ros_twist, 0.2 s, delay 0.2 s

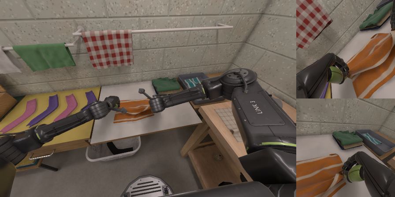R 538 -102 77, 29 27 -92, 72 -69 3, 0, tips 16 45 122, 21 58 125, 4 54 124, -13 52 122, -28 54 110. L 544 129 85, 26 1 -97, -95 20 -25, 0, tips 16 -46 122, 21 -59 125, 4 -55 124, -12 -54 121, -27 -56 110. Base. Head -8 45. Camera 104 -11 588, 70 -10 -71, -14 -99 0

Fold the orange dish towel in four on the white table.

right_twist: {linear: {x: -0.072, y: -0.005, z: -0.061}, angular: {x: 0.29, y: 0.09, z: 0.14}}
right_gripper: {position: 0.000}
right_thumb: {thumb_x: 0.000, thumb_y: 0.000, thumb_z: 0.000}
right_index: {index_x: 0.000, index_y: 0.000, index_z: 0.000}
right_middle: {middle_x: 0.000, middle_y: 0.000, middle_z: 0.000}
right_ring: {ring_x: 0.000, ring_y: 0.000, ring_z: 0.000}
right_little: {little_x: 0.000, little_y: 0.000, little_z: 0.000}
left_twist: {linear: {x: -0.077, y: -0.002, z: -0.059}, angular: {x: 0.00, y: 0.00, z: 0.00}}
left_gripper: {position: 0.000}
left_thumb: {thumb_x: 0.000, thumb_y: 0.000, thumb_z: 0.000}
left_index: {index_x: 0.000, index_y: 0.000, index_z: 0.000}
left_middle: {middle_x: 0.000, middle_y: 0.000, middle_z: 0.000}
left_ring: {ring_x: 0.000, ring_y: 0.000, ring_z: 0.000}
left_little: {little_x: 0.000, little_y: 0.000, little_z: 0.000}
cmd_vel: {linear: {x: 0.000, y: 0.000}, angular: {z: 0.00}}
head: {pan: 0.00, tilt: 0.00}
